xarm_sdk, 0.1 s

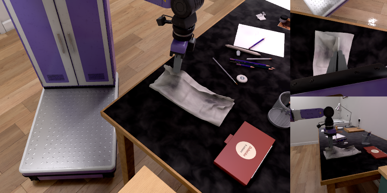R 274 537 819, 0 0 -100, -93 36 0, 2. Camera 920 382 1436, -64 4 -77, 5 100 1
arm.set_servo_cartesian([273.6, 537.5, 819.2, -179.9, -0.1, -111.4])
arm.set_gripper_position(15)

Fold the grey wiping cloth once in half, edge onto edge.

arm.set_servo_cartesian([264.7, 537.0, 807.3, -179.9, -0.1, -120.4])
arm.set_gripper_position(17)
